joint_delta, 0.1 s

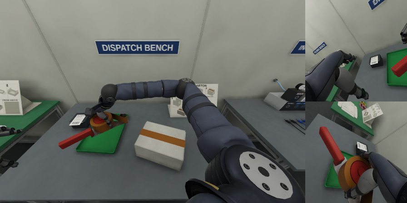R joints 93 37 -90 100 71 -60 38, 584 -71 1017, 0 -1 -100, 85 52 0, 96, tips 15 -7 124, 20 113 119, 3 110 123, -13 108 121, -28 107 100. L joints 49 60 -40 123 40 -56 47, 578 211 1079, 45 -21 -87, -85 18 -49, 96, tips 15 12 123, 21 -104 125, 4 -106 125, -13 -106 122, -28 -104 102. Torso joints 694. Base. Head -38 35. Camera 120 -54 1422, 64 -50 -58, -61 -79 0

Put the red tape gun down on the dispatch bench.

R495559479498517543448492t498521503i499495502m501488501r502491502l500500500 L502502502501504499499500t499500500i500498500m500500500r500500500l500500500 T498 B500500500
